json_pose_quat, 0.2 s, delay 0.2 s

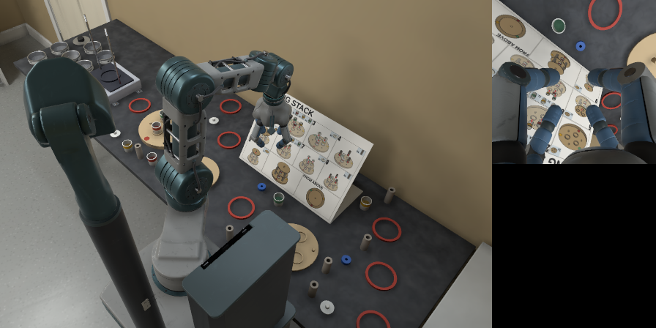R 171 -451 1016, 6 -7 -100, 99 -9 7, 56, tips 0 -38 158, 37 0 157, 0 38 158, -38 0 158. Base. Camera -419 260 1907, 47 -48 -74, -71 -70 0
{"arm": {"position": [0.171, -0.451, 1.016], "rotation": [0.049, 0.739, 0.672, -0.001], "gripper": 0.056, "thumb": [0.000, -0.038, 0.158], "index": [0.037, 0.000, 0.157], "middle": [0.000, 0.038, 0.158], "ring": [-0.038, 0.000, 0.158]}, "base": [0.000, 0.000, 0.000]}

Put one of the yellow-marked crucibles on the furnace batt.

{"arm": {"position": [0.075, -0.491, 1.037], "rotation": [0.061, 0.727, 0.684, 0.001], "index": [0.038, 0.000, 0.157], "middle": [0.000, 0.037, 0.158]}}
